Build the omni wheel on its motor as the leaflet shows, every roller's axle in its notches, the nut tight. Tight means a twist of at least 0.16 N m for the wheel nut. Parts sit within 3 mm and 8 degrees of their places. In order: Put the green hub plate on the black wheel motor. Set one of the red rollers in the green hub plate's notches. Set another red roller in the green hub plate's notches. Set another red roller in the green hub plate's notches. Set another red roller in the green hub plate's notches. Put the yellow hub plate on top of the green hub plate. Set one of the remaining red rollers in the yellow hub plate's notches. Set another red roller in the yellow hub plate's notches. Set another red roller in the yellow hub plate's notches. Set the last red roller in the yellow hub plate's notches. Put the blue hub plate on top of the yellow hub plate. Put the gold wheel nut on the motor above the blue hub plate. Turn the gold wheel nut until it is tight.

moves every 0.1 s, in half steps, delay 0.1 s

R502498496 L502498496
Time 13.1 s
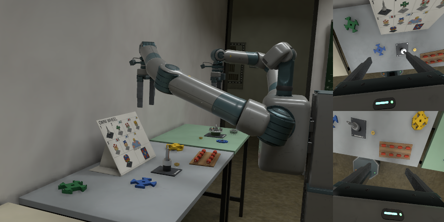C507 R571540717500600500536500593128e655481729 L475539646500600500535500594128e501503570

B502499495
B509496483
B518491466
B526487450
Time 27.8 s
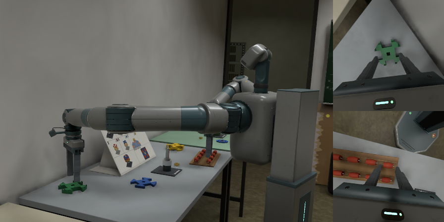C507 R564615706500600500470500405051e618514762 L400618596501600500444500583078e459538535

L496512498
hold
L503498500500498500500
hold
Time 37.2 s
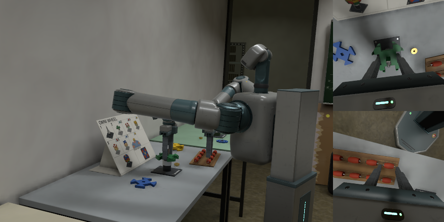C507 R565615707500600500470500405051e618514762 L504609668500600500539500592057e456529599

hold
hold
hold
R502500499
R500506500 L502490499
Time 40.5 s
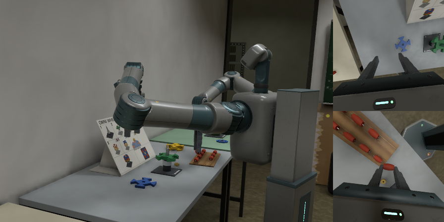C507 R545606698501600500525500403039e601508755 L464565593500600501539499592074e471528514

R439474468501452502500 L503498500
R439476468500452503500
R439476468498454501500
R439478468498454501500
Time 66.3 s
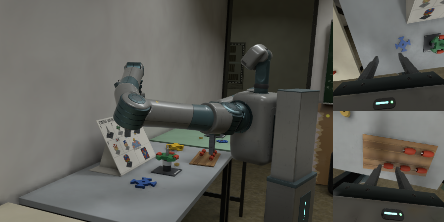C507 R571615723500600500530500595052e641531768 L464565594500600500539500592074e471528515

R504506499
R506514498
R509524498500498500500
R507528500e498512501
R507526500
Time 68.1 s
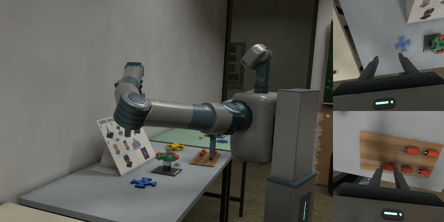C507 R572620723500600500530500595039e641533768 L464565594500600500539500592074e471528515

R463438463500530500500
R450430452500536500500e428450491
R441426444498540501500
R435424439498542501500
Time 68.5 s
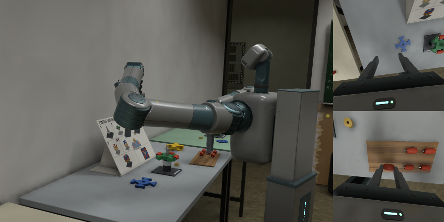C507 R566611718500600501545499589039e633528767 L464565594500600500539500592074e471528515

R433426435498544501500
R431428434500546500500
R430432432500546500500e403444462
R429434431500546500500e406440457
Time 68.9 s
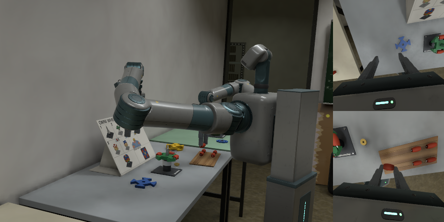C507 R554598707500600500566500575039e617518763 L464565594500600500539500592074e471528515

R426436430498544501500
R426440430498544501500
R426442430498544501500
R425446429498544501500e417454437
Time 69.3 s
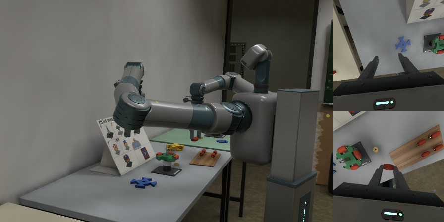C507 R541587695501600500584499554039e600508755 L464565594500600500539500592074e471528515

R424450427498546501500
R421456424500546503500
R419462423501546502500
R418470422501544502500
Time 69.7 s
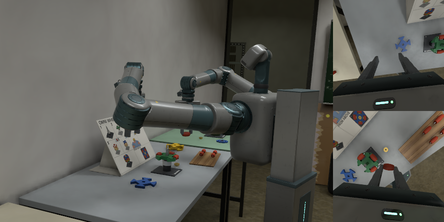C507 R527578683501600500596499529039e585500743 L464565594500600500539500592074e471528515

R418486422498544501500e420478418
R419502423500544503500e422490418
R423526430500544503500e424508424
R433546435500544503500e429522431
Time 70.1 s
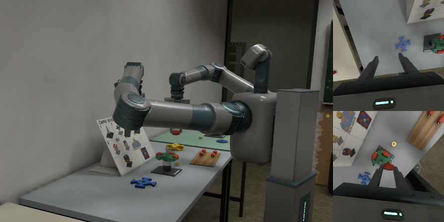C507 R512575669501600500600499502039e571496729 L464565594500600500539500592074e471528515

R446570450500544503500
R460582462500542503500
R476586478500536503500
R488578487500530503500
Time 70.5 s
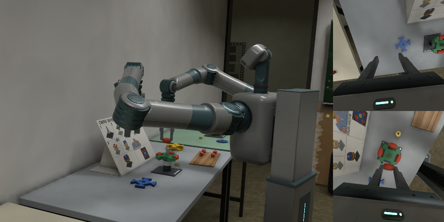C507 R501587659501600500596499473039e559502717 L464565594500600500539500592074e471528515

R496562495500520500500
R500546497500512500500
R502530499500506500500
R503520500
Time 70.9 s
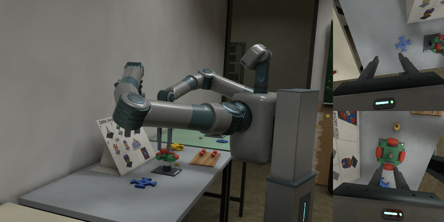C507 R499598658501600500593499462039e556506716 L464565594500600500539500592074e471528515

hold
hold
hold
hold
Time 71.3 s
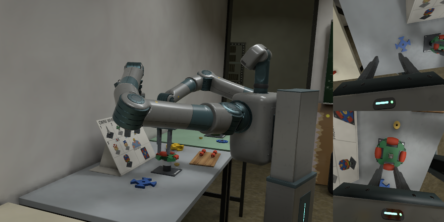C507 R499600658500600500592500461039e556508716 L464565594500600500539500592074e471528515

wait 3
R502498496
R500498493500502500500
R500500493
R500502497
R502506499
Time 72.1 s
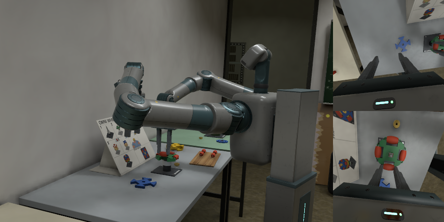C507 R499600657501600500592499460039e555508715 L464565594500600500539500592074e471528515

R503510500
R503514500
R503516500
R503516500
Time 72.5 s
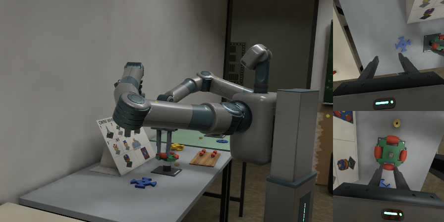C507 R499603657501600500592499460039e555509715 L464565594500600500539500592074e471528515

R503514500
R503510500
R503506500
hold
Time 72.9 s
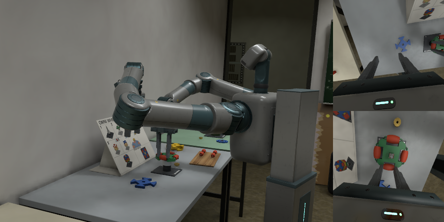C507 R499605657501600500592500460039e554511716 L464565594500600500539500592074e471528515

hold
hold
R503498498500500500514
R503498498500500500513
hold
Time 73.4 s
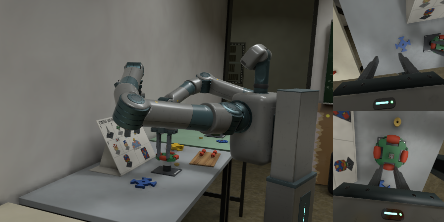C507 R499606657501600500592500460039e554511716 L464565594500600500539500592074e471528515

R503498500
hold
R503490500
R504476502
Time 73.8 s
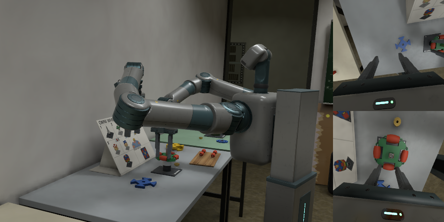C507 R499606657501600500592499460052e554511715 L464565594500600500539500592074e471528515

R504454505500496503500e511472502
R505434514501492502500
R507418532500484500500
R512410553500480500500
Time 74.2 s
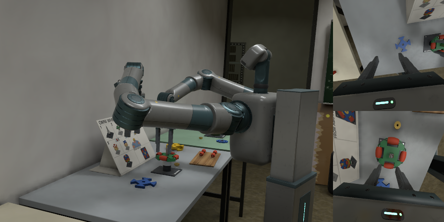C507 R499598658500600500593500463052e556507716 L464565594500600500539500592074e471528515

R515420581500476500500
R519434603500476500500
R521456619500474500500
R522474628500474500500
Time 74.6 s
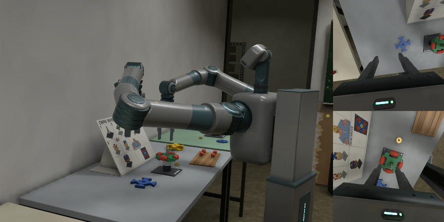C507 R501585672500600500597500476052e564501724 L464565594500600500539500592074e471528515

R523490632500474500500e561516569
R524502634502476499500e560520565
R523510632502476499500e557524560
R522514631502474499500e554532557
